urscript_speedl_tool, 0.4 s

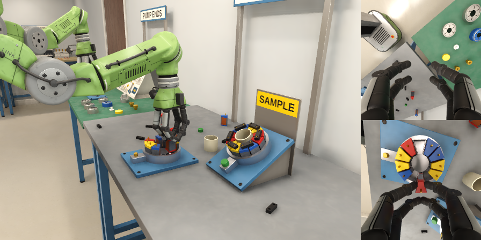R -25 294 745, 6 100 -6, 73 0 68, 10, tips 18 -12 146, 18 13 145, -18 5 143, -18 -5 143. L -411 184 1246, 14 99 -3, 19 0 98, 40, tips 18 28 147, 18 -28 147, -18 -28 146, -18 28 147. Base. Camera 1263, 0 31 95, 100 1 0

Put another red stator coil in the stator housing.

speedl(in_tool([-0.002, -0.003, 0.028, 0.01, 0.00, 0.00]), a=5) # right
rq_move(255) # right
set_thumb([0.000, 0.000, 0.000]) # right
set_index([0.000, 0.000, 0.000]) # right
set_middle([0.000, 0.000, 0.000]) # right
set_ring([0.000, 0.000, 0.000]) # right
speedl(in_tool([0.000, 0.000, 0.000, 0.00, 0.00, 0.00]), a=5) # left
rq_move(174) # left
set_thumb([0.000, 0.000, 0.000]) # left
set_index([0.000, 0.000, 0.000]) # left
set_middle([0.000, 0.000, 0.000]) # left
set_ring([0.000, 0.000, 0.000]) # left
set_base([0.000, 0.000, 0.000])
